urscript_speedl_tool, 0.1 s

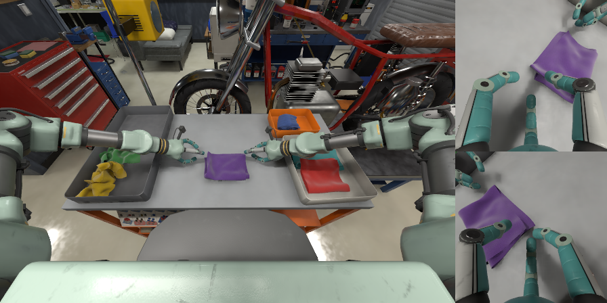R 120 561 428, -67 65 36, 74 58 34, 29, tips 0 -45 147, 10 6 147, -10 6 146. L -142 555 424, 67 67 33, 74 -52 -43, 49, tips 0 35 146, 27 -16 147, -27 -16 146. Base. Head 0 52. Camera 1488, 0 79 61, 100 0 0

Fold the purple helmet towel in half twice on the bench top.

speedl(in_tool([0.000, 0.000, 0.000, 0.00, 0.00, 0.00]), a=5) # right
rq_move(203) # right
set_thumb([0.000, 0.000, 0.000]) # right
set_index([0.000, 0.000, 0.000]) # right
set_middle([0.000, 0.000, 0.000]) # right
speedl(in_tool([0.003, 0.026, -0.011, -0.05, -0.22, 0.64]), a=5) # left
rq_move(163) # left
set_thumb([0.000, 0.000, 0.000]) # left
set_index([0.000, 0.000, 0.000]) # left
set_middle([0.000, 0.000, 0.000]) # left
set_base([0.000, 0.000, 0.00])
set_head([0.00, 0.00])
